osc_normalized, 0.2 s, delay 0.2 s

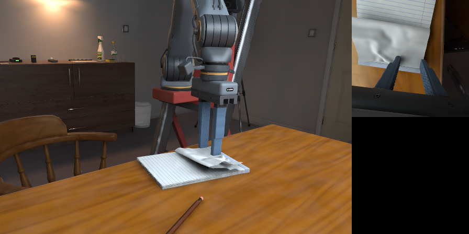R 443 541 21, 1 1 -100, -23 -97 -1, 47. Camera 950 1007 264, -63 -74 -24, -77 64 3

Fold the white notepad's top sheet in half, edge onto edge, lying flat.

[0.002, 0.002, -0.009, 0.000, 0.000, 0.000, 0.27]
